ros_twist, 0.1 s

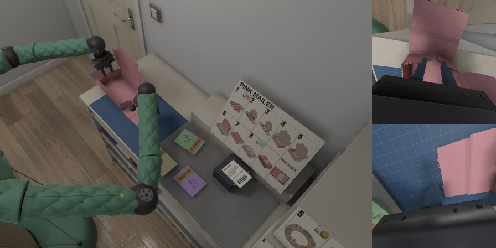R 815 -158 33, 0 1 -100, 4 100 1, 0. L 820 234 67, 6 -1 -100, 100 -4 6, 35. Base. Camera 364 -914 1253, 38 41 -83, 73 -68 0

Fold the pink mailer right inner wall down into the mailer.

right_twist: {linear: {x: 0.006, y: 0.041, z: -0.071}, angular: {x: 0.00, y: 0.00, z: 0.00}}
right_gripper: {position: 0.000}
left_twist: {linear: {x: 0.000, y: 0.000, z: 0.000}, angular: {x: 0.00, y: 0.00, z: 0.00}}
left_gripper: {position: 0.036}
cmd_vel: {linear: {x: 0.000, y: 0.000}, angular: {z: 0.00}}
